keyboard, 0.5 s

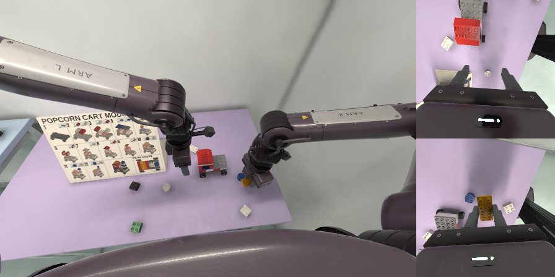R 162 562 225, 0 100 0, 34 0 -94, 31. L -80 477 258, 0 100 1, 13 1 -99, 75. Base. Camera 665, 0 80 60, 100 0 0

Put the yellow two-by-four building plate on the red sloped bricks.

R> a93 r39 w50 q41 x13 L> a71 r6 s90
